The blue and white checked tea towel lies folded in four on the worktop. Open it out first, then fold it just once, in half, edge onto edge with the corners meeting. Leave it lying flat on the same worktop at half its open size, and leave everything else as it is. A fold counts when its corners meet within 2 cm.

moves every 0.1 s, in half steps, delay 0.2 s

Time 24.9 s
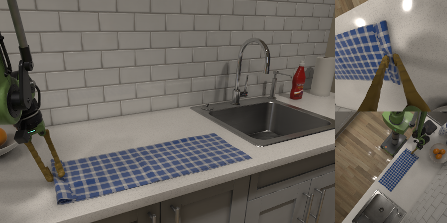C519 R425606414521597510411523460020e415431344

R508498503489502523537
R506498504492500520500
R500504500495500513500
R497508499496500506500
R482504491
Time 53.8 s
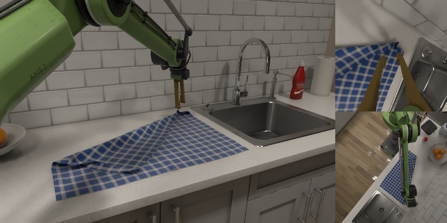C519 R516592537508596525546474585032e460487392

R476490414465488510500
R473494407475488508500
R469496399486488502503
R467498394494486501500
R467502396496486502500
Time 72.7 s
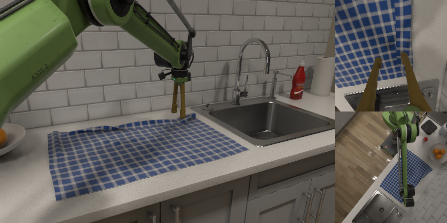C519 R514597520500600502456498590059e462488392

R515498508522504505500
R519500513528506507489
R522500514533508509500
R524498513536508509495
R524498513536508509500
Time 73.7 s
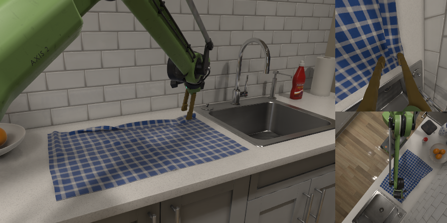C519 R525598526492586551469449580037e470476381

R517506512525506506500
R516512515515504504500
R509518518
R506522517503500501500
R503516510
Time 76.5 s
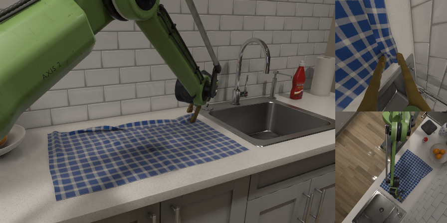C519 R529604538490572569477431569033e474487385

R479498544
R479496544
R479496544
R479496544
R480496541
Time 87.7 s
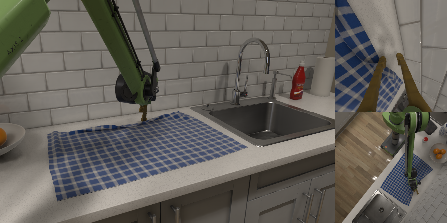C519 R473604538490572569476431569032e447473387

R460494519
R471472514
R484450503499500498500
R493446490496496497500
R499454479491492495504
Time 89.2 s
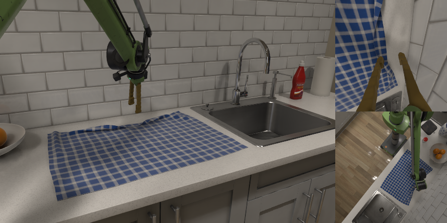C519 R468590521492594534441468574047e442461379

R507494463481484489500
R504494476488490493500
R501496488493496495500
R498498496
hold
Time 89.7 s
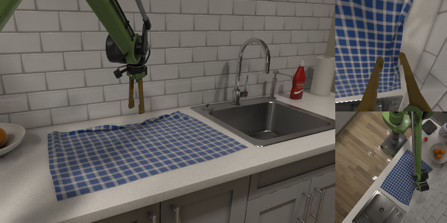C519 R471589512498598518428486569048e441460378

hold
R507500510504504503500
R517502525509506505497
R532504544515512508500
R544504559519516513495
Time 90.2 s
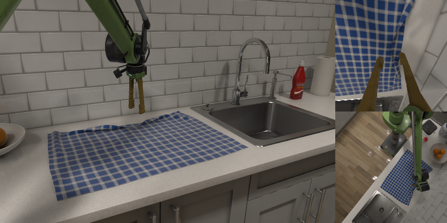C519 R472590513498598519430485570048e443461379

R553506568522518514500
R554506571525520515497
R555506573527522514500
R555506573527522514497
R555506573527520514500
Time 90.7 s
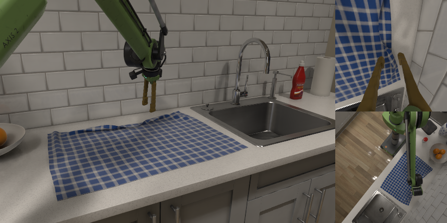C519 R485592530491592537444464575040e452471385

R555504573527520514497
R557504572527522514500
R554506571527522514500
R548508563524518513500
R540510552520516510500
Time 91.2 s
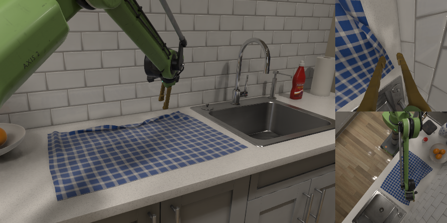C519 R502594552489579561468439573034e461486391

R532516538513510505500
R523522529507504501497
R519526522503502501500
R518526518
R515526517
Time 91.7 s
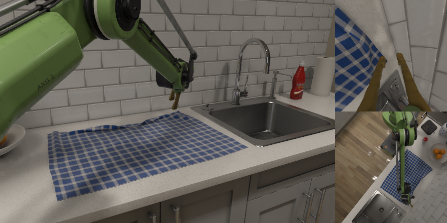C519 R511599562490572569476431569034e465499395

R513524514
R508514507
R501502502
hold
hold
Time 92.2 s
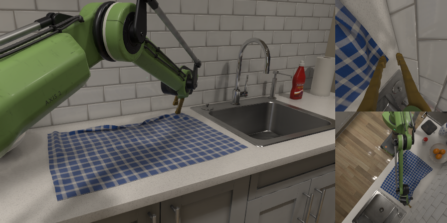C519 R514605565490572569477431569031e467507397

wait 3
R497500499
hold
R498500501
hold
hold
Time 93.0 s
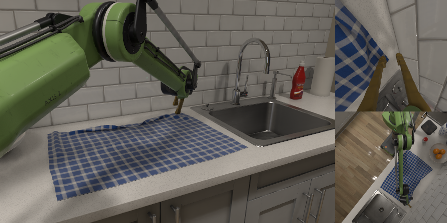C519 R514605565490572569477431569031e467507397

R501500502
R510500502
R520500504
R525500506
R528500507
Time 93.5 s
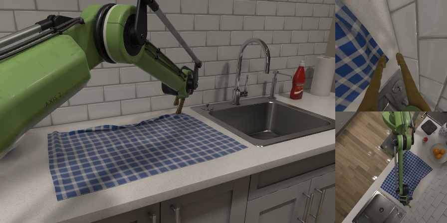C519 R516605566490572569477431569031e468509397

R528500507
R528500507
R525500506
R522500505
R514500502
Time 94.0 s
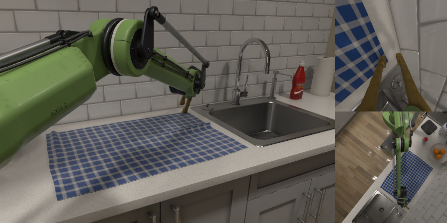C519 R524605568490572569477431569031e471516398

hold
R498500501
hold
R497496495
R497480495
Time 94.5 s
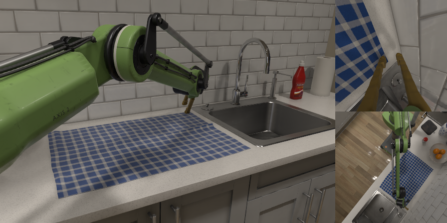C519 R526605568490572569477431569031e472518398

R499464494
R501452484499498498500
R506448471496496495503
R515460453487490491500
R524478440480484485504
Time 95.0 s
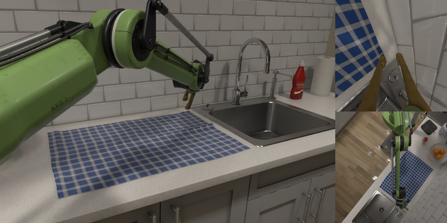C519 R527596563490573568475432569031e472506395

R531488430478482482500
R532488424475480481500
R533490422473480480500
R534492424474482479503
R533492422474480479500
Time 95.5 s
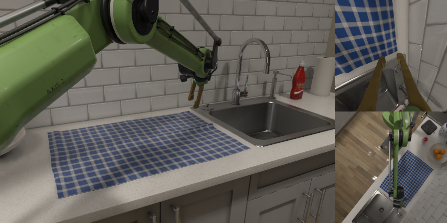C519 R535592545493586550453453575035e474495390

R532492423473480480500
R536494423473480480500
R537494424474482479504
R540498423473482482500
R542502422475482485500
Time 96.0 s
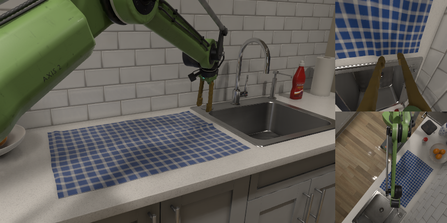C519 R545591521505596526432484571042e474486385

R549508417480484494500
R554510410483486502500
R559514411482488504500
R558518414482488504500
R557520419485488505500
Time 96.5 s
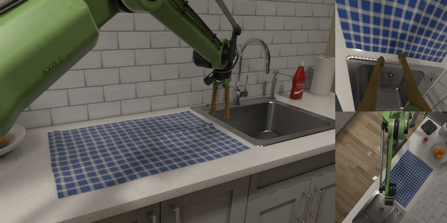C519 R558594500504599512423496563042e480482379

R557518421487488504500
R544512439488490503500
R527508460492494502500
R515502480
R504498494497500499500
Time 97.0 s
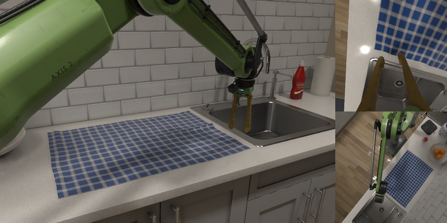C519 R571598482500600502417499556042e488483375

hold
hold
R495508494
R490520485
R488530479
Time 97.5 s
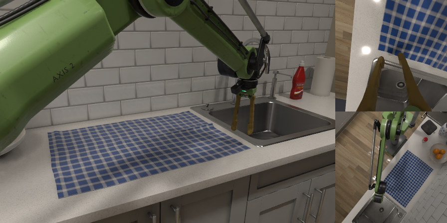C519 R572599481500600500417500556042e488484375

R487534477498500501500
R489534486
R493528495
R497514499
hold
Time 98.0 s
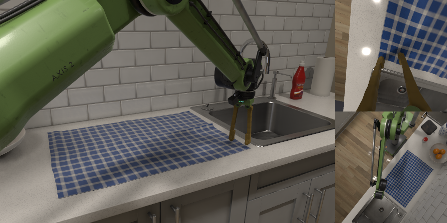C519 R569608477500600500417500556042e488484374

R499498498
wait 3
R497498499
R497500499
hold
R498502501
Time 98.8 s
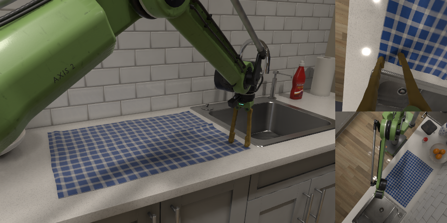C519 R569609477500600500417500556042e488484375

hold
hold
R497502499
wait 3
R497502499500500500492
R497500499
R497500499500500500490
R500502500500500500490
R500502500500500500490
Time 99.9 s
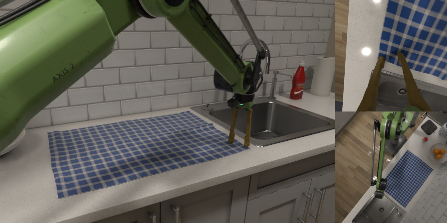C519 R569609477500600500417500556032e488484375

hold
R497502499500500500490
R498502501
R498502501500500500491
R499502498500500500495
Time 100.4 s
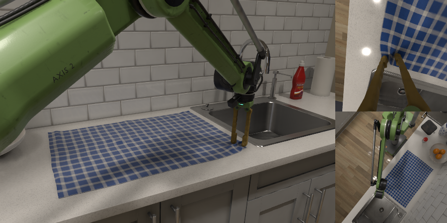C519 R569609477500600500417500556015e488484375

R499502498500500500495
hold
hold
hold
hold
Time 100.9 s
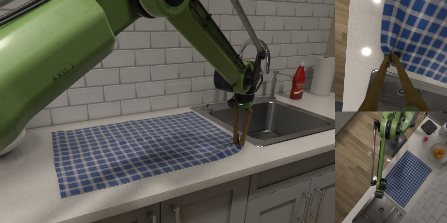C519 R569609476500600499417500556002e488484375

hold
R495488498
R492474497
R489458496
R488448494
R488452494
R491464495
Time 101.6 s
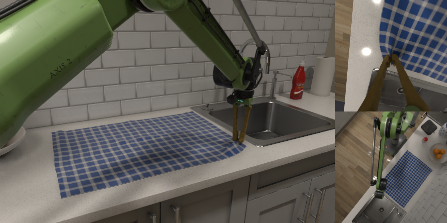C519 R567603476500600499417500556002e486479372

R495482498
hold
hold
hold
hold
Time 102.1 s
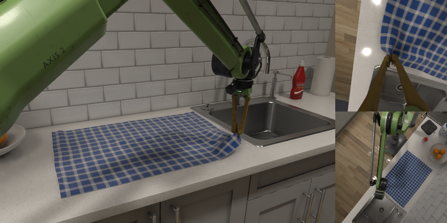C519 R566597475500600499417500556002e485476371

hold
hold
hold
hold
hold
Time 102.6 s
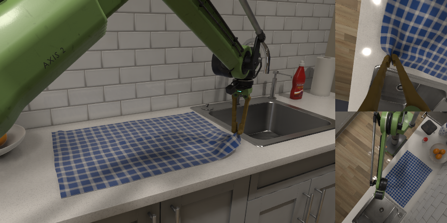C519 R566597475500600499417500556002e485476371

hold
R486484494500494500500
R472470487500488500500
R454450478502482499500
R441438471502476499500
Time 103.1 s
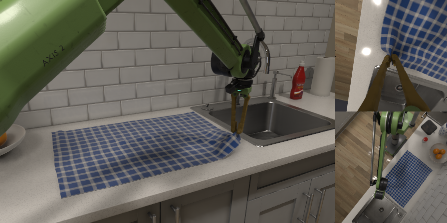C519 R563594474500600499415500552002e483472370

R433428466500472500500
R428426466498472501500
R426428467498472501500
R424428463500470500500
R421434460500468500500
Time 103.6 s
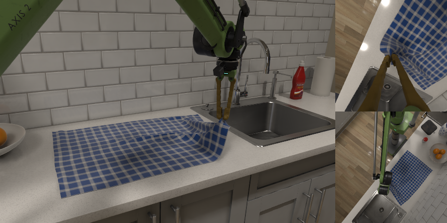C519 R544575464500600500404500527002e470452358

R416442460500468500500
R414452459498468501500
R410460457499464503500
R408470456499464503500
R405476455498464501500
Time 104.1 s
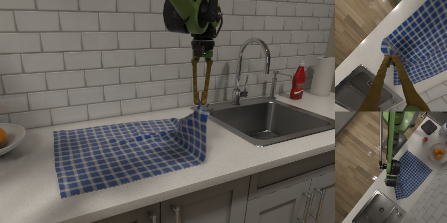C519 R521562453500600501400500495002e455436344

R404484453498464501500
R401490452498464501500
R403496451497462504500
R401502452494462505500
R403508451490460507500
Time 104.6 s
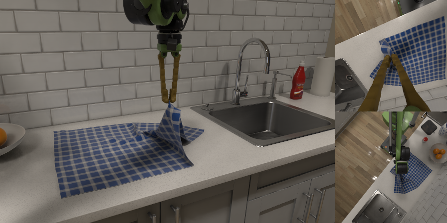C519 R498559442500600500407500465002e442427330

R403516451488460508500
R404522453488460508500
R405526455488460508500
R408532456488458508500
R410542457493456508500
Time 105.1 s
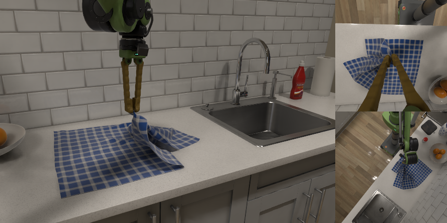C519 R472564429497599490426491433002e434424324

R416552459498452505500
R420556459503450505500
R425560465504450505500
R434564470504452505500
R447560477506464504500
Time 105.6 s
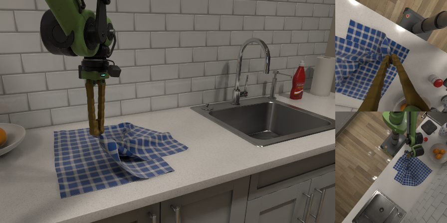C519 R450579418499599489463489408002e429424325

R460554482506478504500
R468552484505486502500
R472554489507488501500
R476554492509490500500
R477554489509490500500
